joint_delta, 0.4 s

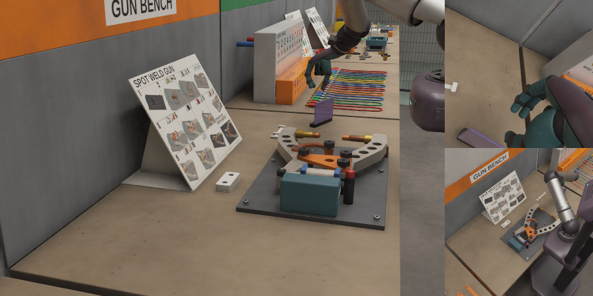R joints 25 66 -55 87 -73 -57 81, 440 -474 135, 5 -2 -100, 92 -38 5, 26, tips 15 26 125, 23 67 125, 6 67 125, -10 40 66, -21 39 60. Torso joints 804. Base. Camera 192 1223 487, 31 -89 -32, -95 -32 -1

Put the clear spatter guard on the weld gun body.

R503506505496504506508501t500499500i500500500m500500500r500500500l500500500 B500500500
